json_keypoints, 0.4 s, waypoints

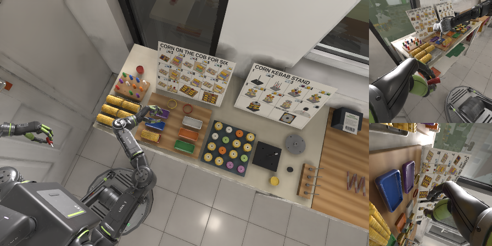R 635 -39 119, 41 -79 -46, 88 47 0, 26, tips 15 27 125, 23 67 125, 6 68 125, -10 40 66, -21 39 59. L 212 325 188, -12 -51 -85, -97 24 -1, 12, tips 15 -33 124, 24 -60 126, 6 -60 125, -10 -43 56, -22 -41 51. Base. Camera 454 -337 1159, 21 15 -96, 57 -82 0
{"right": {"points": [585.2, 55.7, 173.8, 614.7, -49.5, 119.0, 655.3, -28.1, 119.0], "thumb": [14.7, 26.6, 124.6], "index": [23.4, 67.3, 125.3], "middle": [6.4, 67.6, 125.2], "ring": [-9.8, 40.2, 65.7], "little": [-21.3, 39.3, 59.3]}, "left": {"points": [226.8, 386.3, 289.5, 196.7, 328.4, 187.6, 227.4, 320.7, 187.8], "thumb": [14.8, -33.0, 124.1], "index": [24.1, -59.8, 125.7], "middle": [5.8, -59.6, 125.5], "ring": [-10.0, -43.0, 55.8], "little": [-21.8, -41.0, 51.0]}, "base": [0.0, 0.0, 0.000]}

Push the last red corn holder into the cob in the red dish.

{"right": {"points": [584.2, 55.7, 174.6, 613.4, -49.6, 119.8, 654.4, -28.0, 119.7], "thumb": [15.4, 27.1, 124.1], "index": [23.4, 66.9, 125.3], "middle": [5.5, 68.5, 124.8], "ring": [-10.0, 40.3, 66.2], "little": [-21.0, 38.6, 59.4]}, "left": {"points": [225.6, 385.6, 288.9, 201.1, 326.3, 187.0, 220.5, 321.4, 187.2], "thumb": [16.2, -45.0, 120.3], "index": [22.6, -52.6, 123.1], "middle": [5.5, -54.0, 122.7], "ring": [-10.1, -43.3, 55.6], "little": [-21.8, -41.9, 51.0]}, "base": [14.0, 0.2, 0.093]}
